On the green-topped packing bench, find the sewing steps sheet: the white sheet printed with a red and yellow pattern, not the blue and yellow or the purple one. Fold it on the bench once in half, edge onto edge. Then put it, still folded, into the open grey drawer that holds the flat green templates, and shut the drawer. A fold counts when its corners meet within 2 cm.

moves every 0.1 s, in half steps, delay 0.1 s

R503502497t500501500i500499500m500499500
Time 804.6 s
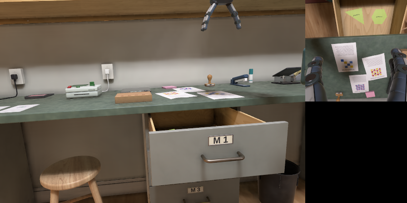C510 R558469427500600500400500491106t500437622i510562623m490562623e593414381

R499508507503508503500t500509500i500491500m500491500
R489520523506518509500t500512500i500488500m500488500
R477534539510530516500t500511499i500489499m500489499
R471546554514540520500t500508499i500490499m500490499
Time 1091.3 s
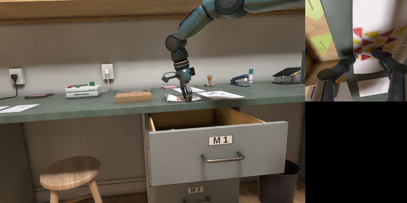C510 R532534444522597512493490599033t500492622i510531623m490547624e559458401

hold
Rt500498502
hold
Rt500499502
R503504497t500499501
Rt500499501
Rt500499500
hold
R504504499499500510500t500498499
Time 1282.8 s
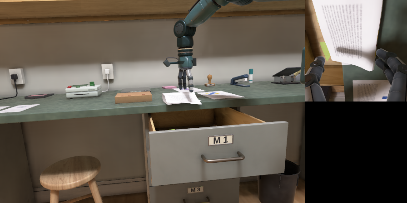C510 R529524445500600500484500599085t500440622i510539623m490539623e564448403

R513514499
R504514496
R501508496
hold
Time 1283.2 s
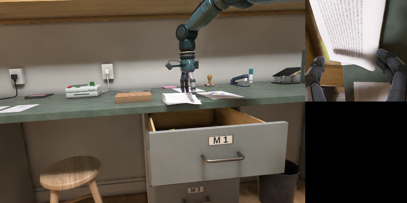C510 R531527445500600497484503599085t500440622i510539623m490539623e565450405

hold
hold
hold
hold
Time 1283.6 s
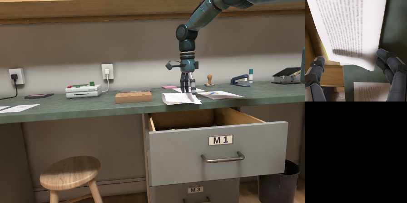C510 R531527445500600497484503599085t500440622i510539623m490539623e565450405

hold
hold
hold
R503502494
R503504492
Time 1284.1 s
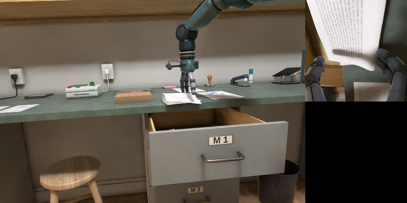C510 R531527445500600497484503599085t500440622i510539623m490539623e565450405

R504506490
R504506490
R504506487
R504508487
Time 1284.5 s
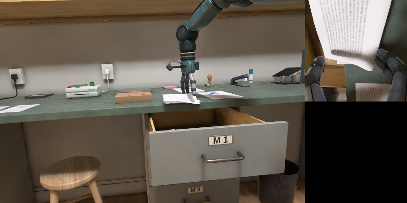C510 R531528443500600497484503599085t500440622i510539623m490539623e565448404

R504510490
R503510492
R503510492
R503510492
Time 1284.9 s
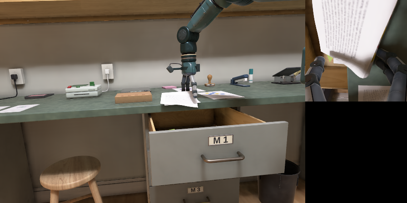C510 R532530441500600497484503599085t500440622i510539623m490539623e565448404

R504510493
R503512494
R503512494
R501512496
